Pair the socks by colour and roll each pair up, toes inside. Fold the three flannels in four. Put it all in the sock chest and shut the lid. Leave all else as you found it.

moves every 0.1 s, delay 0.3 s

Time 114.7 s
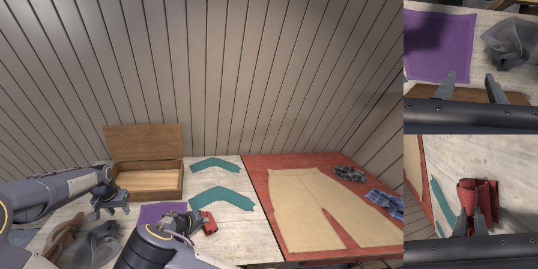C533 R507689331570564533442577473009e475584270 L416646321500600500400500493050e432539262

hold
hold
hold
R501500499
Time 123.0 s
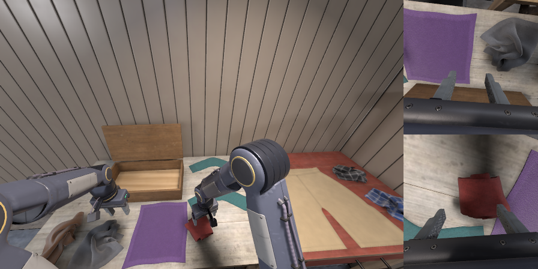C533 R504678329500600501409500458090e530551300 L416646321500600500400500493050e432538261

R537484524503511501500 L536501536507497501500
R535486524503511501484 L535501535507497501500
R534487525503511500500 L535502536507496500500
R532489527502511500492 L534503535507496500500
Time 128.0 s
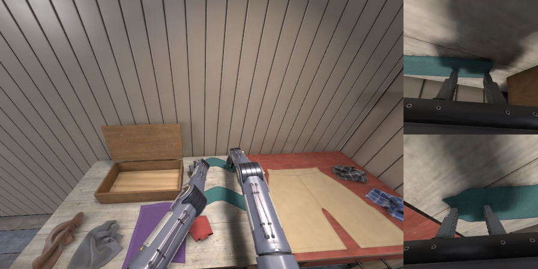C533 R563696427517593534411500545044e547606337 L486695428474573563408500462044e490622319

hold
hold
R499498498500500500509
hold
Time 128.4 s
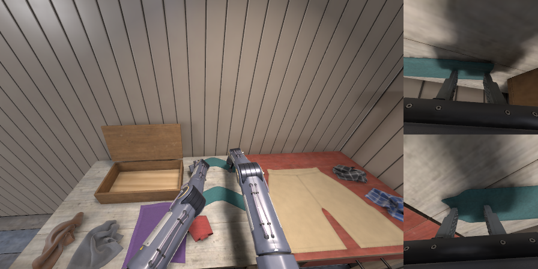C533 R563696427517592534411500545044e547607337 L486696429474573563408500462044e489623319

hold
hold
R499499499 L499499499
R500500499 L499500500
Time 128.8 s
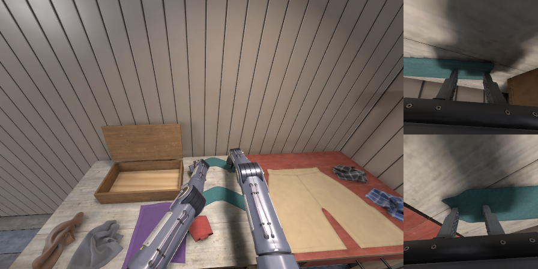C533 R563696427517593534411500545041e547606337 L486696429474573563408500462044e489623319

R500501499 L498501500
R500501500 L498501500
R499501500 L498501500
L498501500
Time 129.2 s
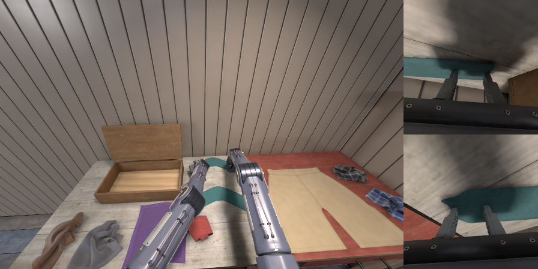C533 R563697427517593534411500545043e547607337 L486696429474573563407500462044e489623320

R500501499 L498502500
hold
hold
hold
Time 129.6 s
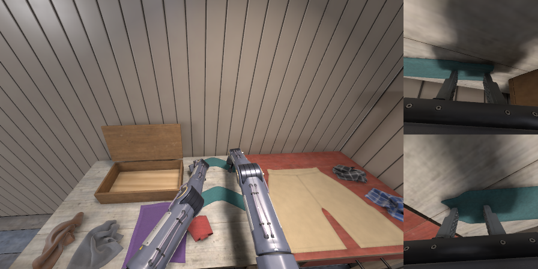C533 R563697428517593534411500545043e547608337 L485696430474573563407500462044e488624320

R498501499500500500493 L499502499500500500492
R497501500 L501502500
R496501501500500500490 L502502500500500500490
R495501501500500500490 L503502500
R495502500500500500490 L504502500
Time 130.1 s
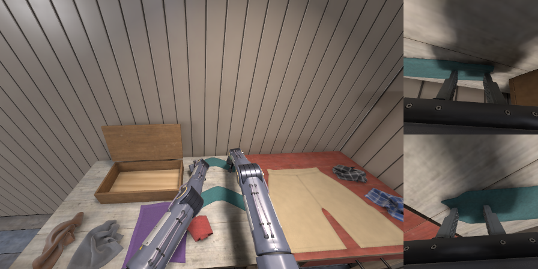C533 R563697428517593534411500545043e547608337 L485696430474573564407500462044e487625321

R495502500500500500490 L503503500499500499490
R495502500499500500490 L503503500499500499490
R495502500 L502503499500500500490
R495502500500500500493 L504503499500500500490
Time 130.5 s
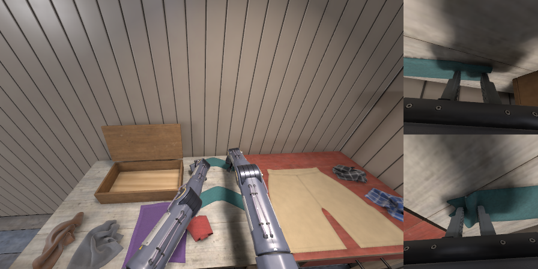C533 R561697429517592534411500545023e546609338 L487696431474572564407500462028e486628321

R494502501500500500493 L504503499499500499492
L502503499499500499493
R497502499 L500503498500500500495
hold
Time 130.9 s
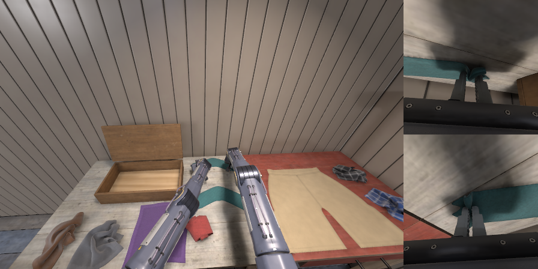C533 R559697430517592534411500545004e546611338 L489696432474572564407500462009e483631322

L499503497
L499503497499500499500
hold
hold
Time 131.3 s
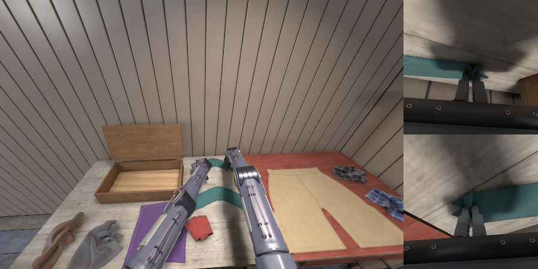C533 R559697430517593534411500545004e545612338 L490696433474572564407500462006e480635323

hold
hold
hold
hold
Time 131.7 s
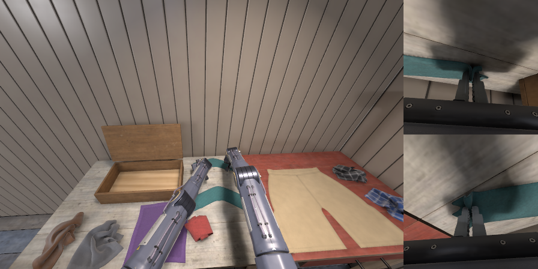C533 R559697430517593534411500545004e545612338 L490696433474573564407500462004e480635323

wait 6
R499501498
R499500498 L498501497
R499497498 L498498497
R499491496 L498493495
R499485494500500500495 L499486493499499500500
R500479492 L500479491
R500477491 L500477490499500499500
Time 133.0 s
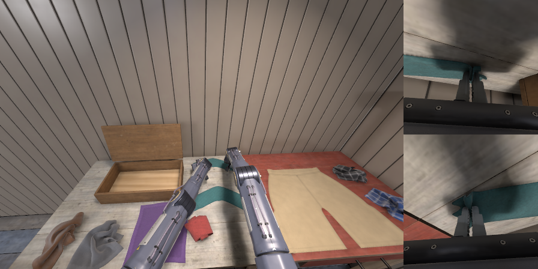C533 R559697430517593533411500545004e545612338 L490696432474573563407500462004e480634323

R500471488499500500500 L500471487499500499500
R500468485 L499468484498500499500
R500466482499500501500 L500467482
R501468480 L500468480498500499500
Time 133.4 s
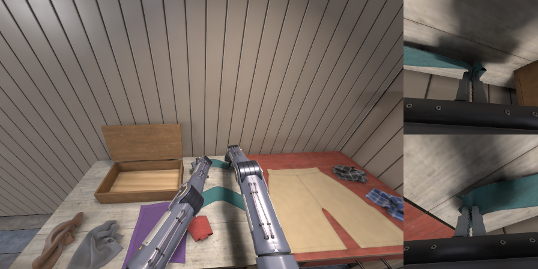C533 R559690427517593534411500545003e544602336 L490689430474574562408500462004e489621320

R501472477 L500472477498500499500
R501477474499500500500 L500476474497500499500
R501480470498500500500 L501480470496499499500
R501481467498500501500 L501481467496499499500
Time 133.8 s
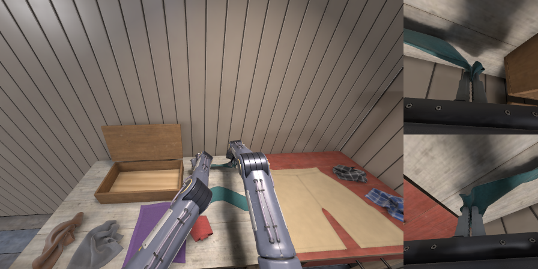C533 R559676421516593532411500545003e545586331 L490676423475575561407500462004e495603314

R501483464498500501500 L501484464496500499500
R502488463 L501488463496500499500
R502494465498500500500 L501494465497500499500
R502499466498500501500 L501499466497500498500
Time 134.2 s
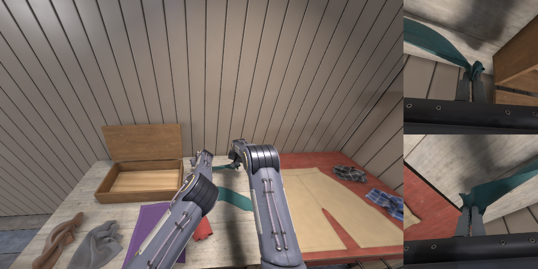C533 R560668409515594531411500545003e545572323 L491667411476579557408500462004e499588306

R501505466498500501500 L501505466496500498500
R501509467498500501500 L501509467496499499500
R501512470 L501512470496499499500
R501513476499500500500 L501513476497500499500
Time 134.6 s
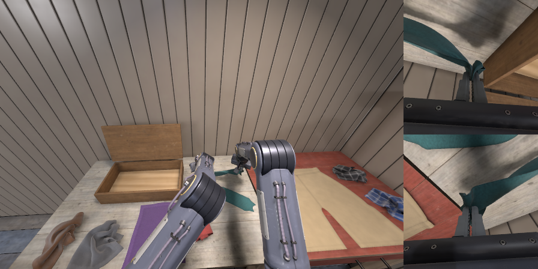C533 R561665394514595529411500545003e546561315 L492664396478582553407500462004e501577296

R500516481499500500500 L500516481498500499500
R500517485 L500518486498500499500
R500518487 L500519488
R500518488 L500518488499500499500
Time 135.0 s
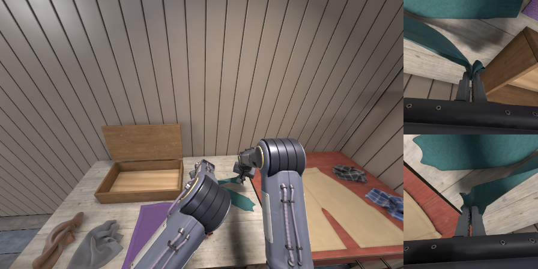C533 R562670382513595527411500545003e547558311 L492669384479585549408500462004e502573292

R500518487 L500518486
R501517486 L501517485
R501516485 L501516485499500500500
R500516484 L501516484
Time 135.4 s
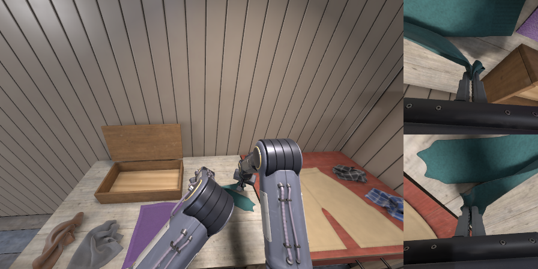C533 R562678377513596526411500545003e547560313 L493677379480586547408500462004e504575291

R500516484 L500516484
R500515484 L500515484
R501515485 L500515484499500499500
R500514485 L500515486
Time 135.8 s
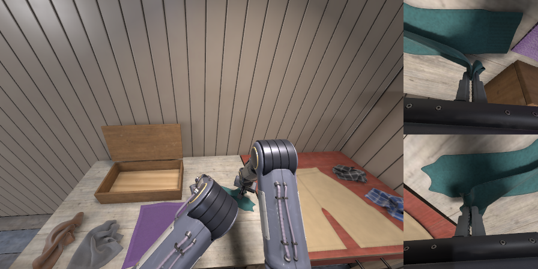C533 R562685371513596526411500545003e546562315 L493684373480587546408500462004e506578290

R500512487 L500513488
R500511489 L501511489
R500508491 L500508490
R500505494 L500505493
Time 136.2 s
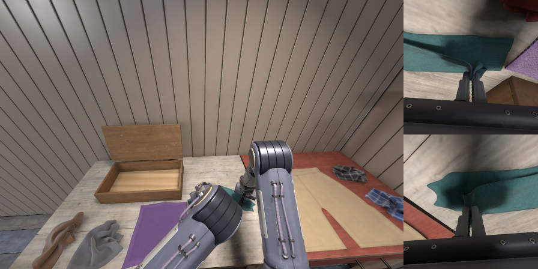C533 R563692365513596526411500545003e546564318 L494691367481587545408500462004e509580289

R499502497 L499502497
hold
hold
hold
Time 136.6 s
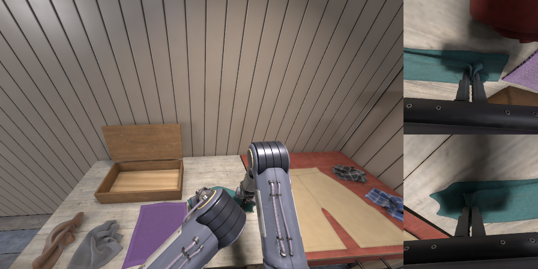C533 R563696361513596526411500545003e546566319 L494695363481587545408500462004e511582288

L499500499
R500499498500500500510 L499502499501500500510
R501499498 L497502498501500500509
R503499497500500500520 L495500497500500500520
R504499496 L494499497
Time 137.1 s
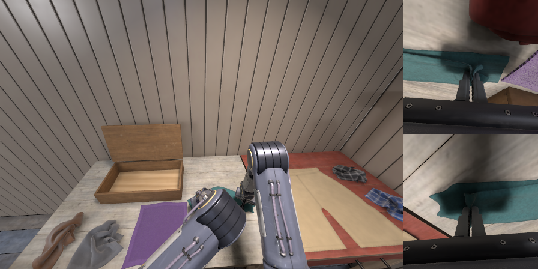C533 R563696361513596526411500545003e546567319 L494695363481587545408500462004e511582289

R505499496500500500528 L493500497500500500520
R506499496 L492500496
R506499497500500500511 L492499496500500500519
R505499497 L493499497
